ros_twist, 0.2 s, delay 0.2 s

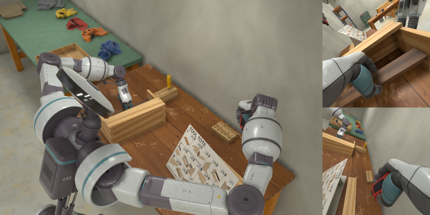R 747 -278 423, 3 2 -100, 57 82 3, 32, tips 0 31 149, 31 78 153, 9 89 155. L 577 494 85, 0 0 -100, 13 99 0, 43, tips 22 -28 153, 29 -92 154, 5 -92 154. Base. Camera -249 -894 1500, 47 58 -66, 77 -64 -1

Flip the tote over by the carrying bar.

right_twist: {linear: {x: 0.000, y: 0.000, z: 0.000}, angular: {x: 0.00, y: 0.00, z: 0.00}}
right_gripper: {position: 0.017}
right_thumb: {thumb_x: 0.000, thumb_y: 0.000, thumb_z: 0.000}
right_index: {index_x: 0.000, index_y: 0.000, index_z: 0.000}
right_middle: {middle_x: 0.000, middle_y: 0.000, middle_z: 0.000}
left_twist: {linear: {x: 0.000, y: -0.019, z: 0.035}, angular: {x: 0.26, y: -0.06, z: -0.01}}
left_gripper: {position: 0.028}
left_thumb: {thumb_x: 0.000, thumb_y: 0.000, thumb_z: 0.000}
left_index: {index_x: 0.000, index_y: 0.000, index_z: 0.000}
left_middle: {middle_x: 0.000, middle_y: 0.000, middle_z: 0.000}
cmd_vel: {linear: {x: 0.000, y: 0.000}, angular: {z: 0.00}}
